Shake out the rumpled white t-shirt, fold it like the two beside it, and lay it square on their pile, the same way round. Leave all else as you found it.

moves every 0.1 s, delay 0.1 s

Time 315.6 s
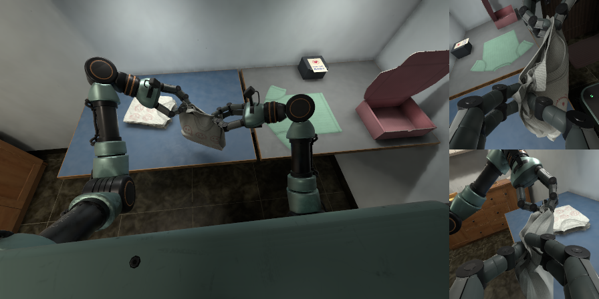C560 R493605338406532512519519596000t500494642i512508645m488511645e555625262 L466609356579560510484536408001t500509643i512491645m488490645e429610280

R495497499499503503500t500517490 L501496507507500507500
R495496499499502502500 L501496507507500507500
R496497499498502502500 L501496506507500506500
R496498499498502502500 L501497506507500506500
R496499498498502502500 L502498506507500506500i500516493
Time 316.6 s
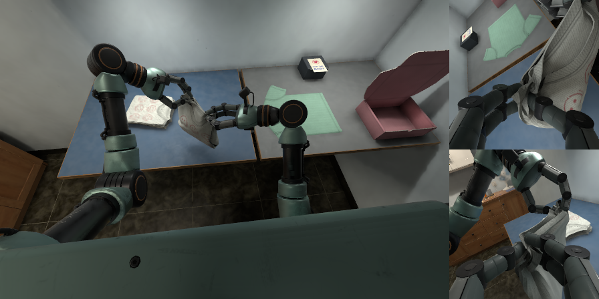C560 R489603338405526518525525594000t500494642i512508644m488511645e548626258 L467607363567571523475551418001t500509643i512491645m488490645e435609283

hold
hold
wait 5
B500501500
B500504498
B501510495
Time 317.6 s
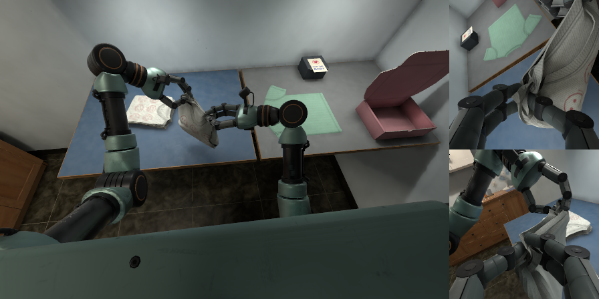C560 R489603338405526518525525594000t500494642i512508644m488511645e548626257 L467607363567571523475551418001t500509643i512491645m488490645e435609283

B502516492
B503522489
B503528486
B503534483
B504537482
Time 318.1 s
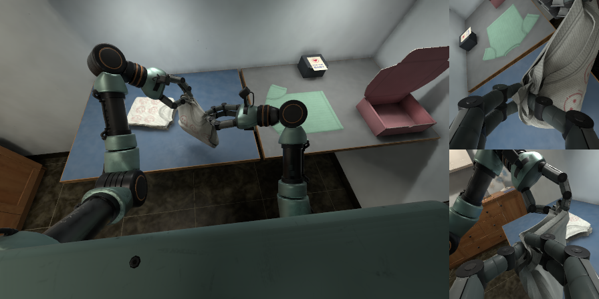C560 R488603338405526518525525594000t500494642i512508644m488511645e546626257 L467607363567571523475551418001t500509643i512491645m488490645e434609283

B505543479
B506547476
B506552474
B507556472
B507561470
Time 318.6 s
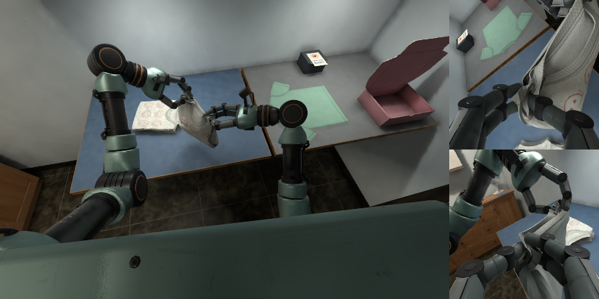C560 R488603338405526518525525594000t500494642i512508645m488511645e545626257 L467607363567571523475551418001t500509643i512491645m488490645e432609284

B507563469
L500499499 B508567467
B509570464
B509572464
B510574463
